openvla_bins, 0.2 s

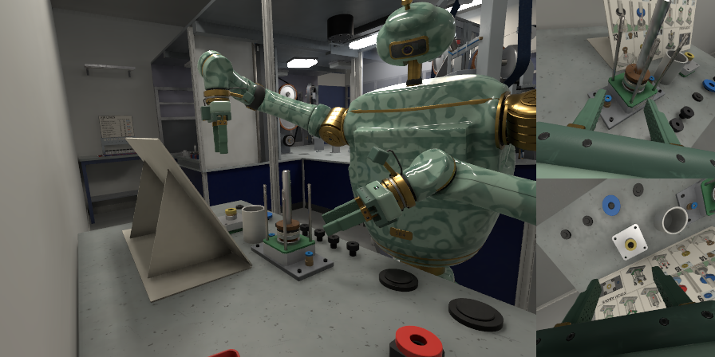R -129 -82 776, 4 99 16, 32 14 -94, 74. L 121 86 554, -87 45 22, 16 -18 97, 57. Base. Camera 1125, -5 -98 -18

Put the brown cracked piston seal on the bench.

128 128 128 128 128 128 172 105 127 140 128 133 129 131 128 128 128
